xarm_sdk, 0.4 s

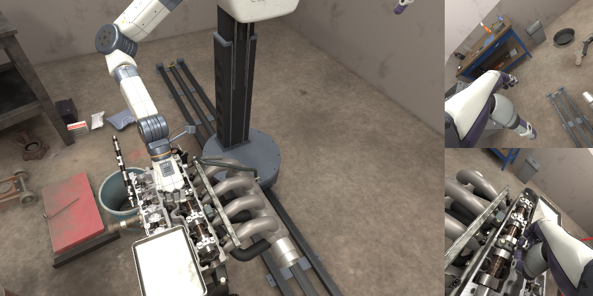R 432 -480 746, 0 0 -100, 100 -4 0, 0, tips 17 35 107, 19 57 108, 6 43 74, -10 40 66, -21 39 60. L 625 -13 1259, 0 0 -100, -100 0 0, 96, tips 15 12 123, 21 -106 124, 4 -106 125, -13 -107 122, -28 -104 102. Base. Camera 920 -562 1474, -61 29 -74, 44 90 -1
right.set_servo_cartesian([432.0, -479.5, 745.7, 180.0, -0.1, 87.9])
right.set_gripper_position(0)
right.move_thumb(17.3, 35.4, 106.7)
right.move_index(18.7, 57.4, 108.0)
right.move_middle(5.8, 43.3, 74.3)
right.move_ring(-9.7, 40.3, 65.8)
right.move_little(-21.5, 38.6, 59.5)
left.set_servo_cartesian([624.7, -12.8, 1258.5, 180.0, 0.0, -90.0])
left.set_gripper_position(850)
left.move_thumb(15.0, 12.0, 123.1)
left.move_index(21.1, -105.6, 124.2)
left.move_middle(4.0, -106.2, 125.3)
left.move_ring(-12.6, -106.9, 121.5)
left.move_little(-28.2, -104.4, 102.2)
base.move(0.0, 0.0, 0.0)

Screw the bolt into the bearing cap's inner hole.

right.set_servo_cartesian([431.7, -479.3, 745.1, 179.9, -0.1, 69.3])
right.move_thumb(17.3, 37.2, 104.6)
right.move_index(18.9, 52.2, 105.5)
right.move_middle(5.8, 43.3, 71.3)
right.move_ring(-9.7, 40.3, 63.8)
right.move_little(-21.4, 39.6, 57.5)
left.set_servo_cartesian([624.9, -12.9, 1258.3, 180.0, 0.0, -90.0])
base.move(0.0, 0.1, 0.0)
